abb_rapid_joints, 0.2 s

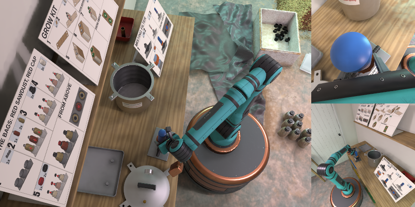R joints -71 -10 119 -39 80 -74, 340 385 78, 57 -27 -78, -42 -91 1, 57. Base. Camera 136 876 1546, 20 -40 -89, -87 -49 2
MoveAbsJ [-71.1,-10.4,118.8,-39.4,80.0,-74.0], vmax, fine, tool0;
g_MoveTo 57.1;
Set_base [0.0,0.0,0.0];

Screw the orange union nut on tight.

MoveAbsJ [-69.5,-5.5,114.7,-34.7,89.8,-58.9], vmax, fine, tool0;
g_MoveTo 46.2;
Set_base [0.0,0.2,0.0];
